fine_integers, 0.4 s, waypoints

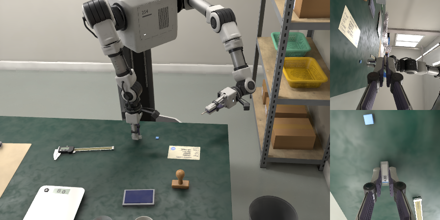R 471 -381 27, -1 0 -100, 65 -76 0, 12. L 643 -123 126, 0 -100 -9, 0 -9 100, 3. Camera 1472 -970 957, -66 49 -57, 62 78 -4
47103,-38126,2698,-29475,-10853,120,1167,64265,-12291,12608,16623,-14,-17,326

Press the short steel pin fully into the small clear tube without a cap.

55090,-30902,9779,-26321,-16734,-381,784,64261,-12262,12618,16615,-22,6,0
